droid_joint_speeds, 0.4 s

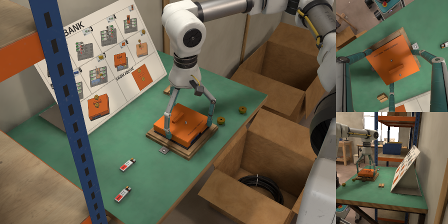R joints 109 60 -103 115 -85 86 -151, 450 -216 896, 0 0 -100, 90 43 0, 131, tips 0 -73 200, 60 35 200, -65 37 200. Torso joints 279. Camera 94 429 1582, 40 -63 -66, -85 -53 -1

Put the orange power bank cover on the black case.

[-0.03, 0.00, -0.01, 0.00, -0.02, -0.03, -0.02, 0.34, 0.000, 0.000, 0.000, 0.000, 0.000, 0.000, 0.000, 0.000, 0.000, 0.000]
